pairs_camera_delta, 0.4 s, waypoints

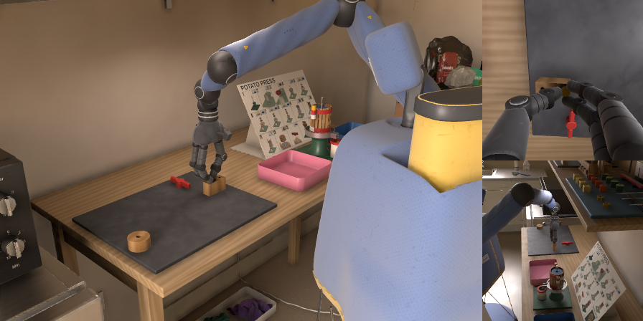R -96 43 1420, 0 93 37, -67 28 -68, 3, tips 0 -12 176, 15 16 177, -15 10 177. Base. Camera 645, 0 -93 -37

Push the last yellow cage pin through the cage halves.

position x=+0 y=-1 z=-1 rotation rx=+0.0 ry=+0.0 rz=+0.1 grip=+1 thumb thumb_x=+0 thumb_y=-1 thumb_z=+0 index index_x=+0 index_y=+1 index_z=+0 middle middle_x=+0 middle_y=+1 middle_z=+0 | base forward=+0 left=+0 turn_left=+0.0
